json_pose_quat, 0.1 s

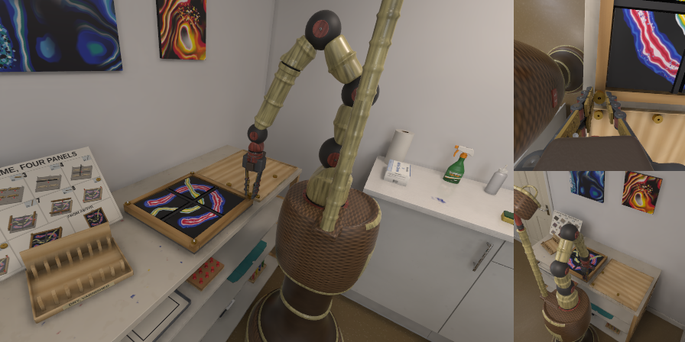R 345 55 935, 0 1 -100, 99 11 0, 24. Base. Camera -106 883 1515, 41 -79 -45, -86 -51 10
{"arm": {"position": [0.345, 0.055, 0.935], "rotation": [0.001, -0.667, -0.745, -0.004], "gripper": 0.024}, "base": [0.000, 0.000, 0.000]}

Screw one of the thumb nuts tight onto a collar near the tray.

{"arm": {"position": [0.345, 0.055, 0.933], "rotation": [0.002, -0.846, -0.534, -0.007], "gripper": 0.014}}
